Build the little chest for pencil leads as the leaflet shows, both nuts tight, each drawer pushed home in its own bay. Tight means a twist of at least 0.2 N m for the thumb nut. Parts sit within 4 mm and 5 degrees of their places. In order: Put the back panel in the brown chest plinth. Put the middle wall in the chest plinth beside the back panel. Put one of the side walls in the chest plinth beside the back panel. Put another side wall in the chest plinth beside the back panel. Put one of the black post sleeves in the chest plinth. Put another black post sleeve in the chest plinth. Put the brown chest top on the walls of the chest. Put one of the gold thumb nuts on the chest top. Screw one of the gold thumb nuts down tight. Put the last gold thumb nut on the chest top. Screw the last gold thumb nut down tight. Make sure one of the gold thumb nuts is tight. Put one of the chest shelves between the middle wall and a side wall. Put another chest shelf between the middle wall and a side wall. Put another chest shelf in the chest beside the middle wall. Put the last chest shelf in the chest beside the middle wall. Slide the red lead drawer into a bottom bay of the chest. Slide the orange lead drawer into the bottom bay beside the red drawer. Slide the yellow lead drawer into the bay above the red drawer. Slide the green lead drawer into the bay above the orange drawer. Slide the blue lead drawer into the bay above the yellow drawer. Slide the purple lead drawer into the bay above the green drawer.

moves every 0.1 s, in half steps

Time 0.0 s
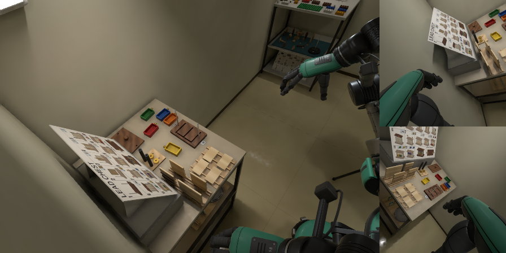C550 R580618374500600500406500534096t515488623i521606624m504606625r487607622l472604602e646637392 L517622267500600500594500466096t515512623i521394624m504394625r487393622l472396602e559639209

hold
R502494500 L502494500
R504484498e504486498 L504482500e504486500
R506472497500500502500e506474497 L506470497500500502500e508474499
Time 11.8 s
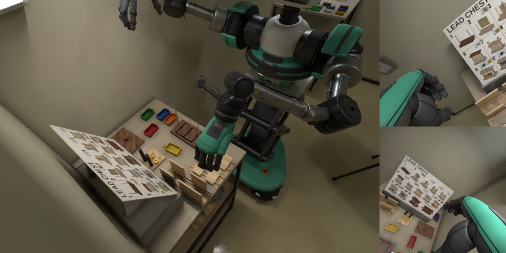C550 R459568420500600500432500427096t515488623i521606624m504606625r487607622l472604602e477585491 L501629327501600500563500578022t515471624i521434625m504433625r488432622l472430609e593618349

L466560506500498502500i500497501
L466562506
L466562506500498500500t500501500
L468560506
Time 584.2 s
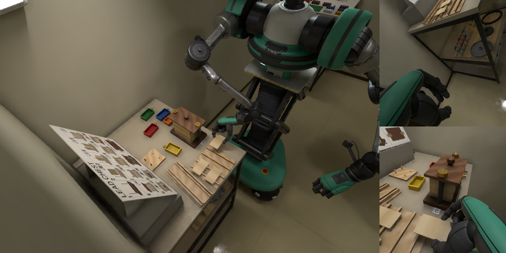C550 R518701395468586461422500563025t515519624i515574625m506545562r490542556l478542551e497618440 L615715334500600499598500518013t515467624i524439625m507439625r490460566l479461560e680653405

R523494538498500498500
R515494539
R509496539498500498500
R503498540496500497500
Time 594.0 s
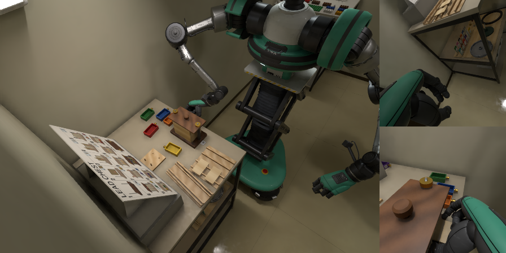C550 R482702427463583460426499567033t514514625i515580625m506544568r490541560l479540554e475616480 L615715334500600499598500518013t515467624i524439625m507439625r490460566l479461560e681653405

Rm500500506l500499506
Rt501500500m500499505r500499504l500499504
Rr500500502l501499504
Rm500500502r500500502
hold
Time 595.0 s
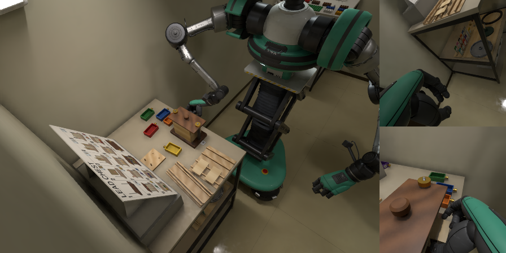C550 R483702428463583459426499567033t515514625i515580625m506544574r490540566l479539559e474617480 L615715334500600499598500518013t515467624i524439625m507439625r490460566l479461560e681653405

R514500518
R514500518
R514500514
R509500511
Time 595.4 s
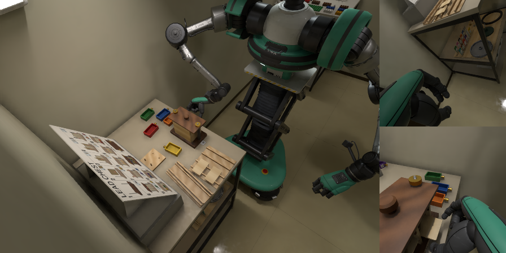C550 R486702432463583460426499567033t515514625i515580625m506544574r490540566l479539559e474617482 L615715334500600499598500518013t515467624i524439625m507439625r490460566l479461560e681653405

R507500509
R505500505
hold
R502498500
hold
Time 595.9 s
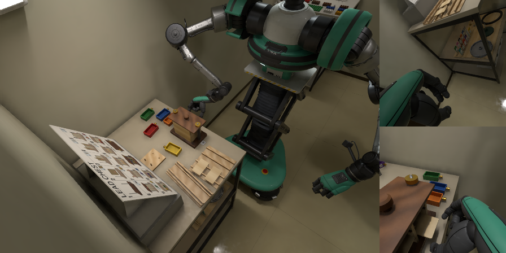C550 R487702433463583460426499567033t515514625i515580625m506544574r490540566l479539559e474618482 L615715334500600499598500518013t515467624i524439625m507439625r490460566l479461560e681653405

R500500500
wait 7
Rt500505500i500495500
R500498500t500511500i500489500
Rt500512500i500488500
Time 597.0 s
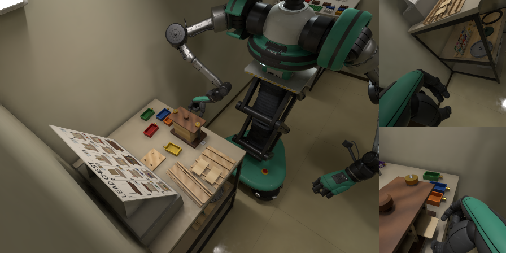C550 R487702433463583460426499567023t515520625i515573625m506544574r490540566l479539559e474618482 L615715334500600499598500518013t515467624i524439625m507439625r490460566l479461560e681653405

Rt500511500i501488500
Rt500509500i500494500
Rt500504500i500495500
Rt500500499
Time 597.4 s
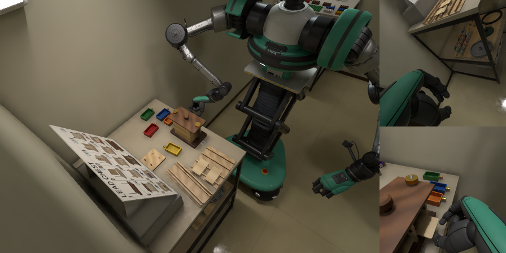C550 R487702433463583460426499567009t515530625i515564626m506544574r490540566l479539559e474618482 L615715334500600499598500518013t515467624i524439625m507439625r490460566l479461560e681653405

Rt500504498i501493498m500500499r500500499l500500499
Rt500501500i500498500m500499500r500500501l500500501
R500500502t500505499i500496499m500500499r500500499l500500499
Rt501507498i501493498m500500497r500500497l500500498
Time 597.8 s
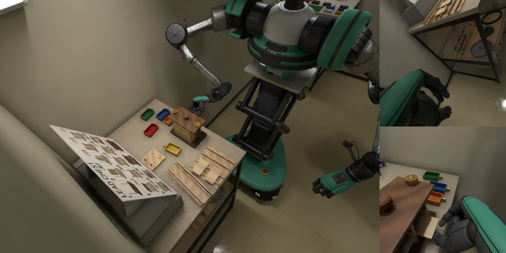C550 R487702434463583460426499567004t515533624i516560625m506543573r490540565l479539559e474618482 L615715334500600499598500518013t515467624i524439625m507439625r490460566l479461560e681653405

R498500498t500499500i500502500m500500501r500500501l500501500
R495498495r500500502l500500501
R495498493t499495502m500500502r500500502
R493498491
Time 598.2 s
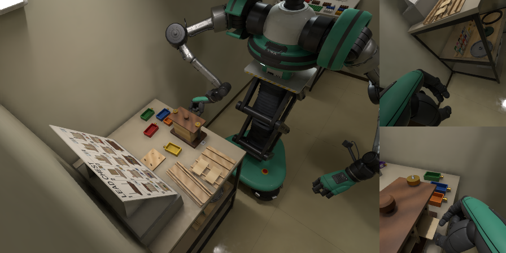C550 R486702432463583460426499567007t515531624i516562625m506543574r490540566l479539559e474618482 L615715334500600499598500518013t515467624i524439625m507439625r490460566l479461560e681653405

R491498489t500501500i500499500
R491500489t501507498i501494498m500500498r500500498l500500499
R491500491t501509498i501492498m500500497r500500497l501500497
R493500491t500506499m500500497r500500497
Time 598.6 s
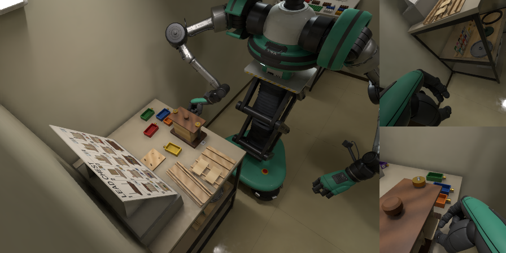C550 R484702430463583460426499567000t516537623i517556623m506544572r490540564l479539558e474617481 L615715334500600499598500518013t515467624i524439625m507439625r490460566l479461560e681653405

R493500491t500503499m500500497r500500497l501501497
R493500491t500499500i500501500m500500497r500500497l501500497
R491498491t499492502i498508502m500500502r500500502l500500503
R491498493m500500502r500500504l499500503
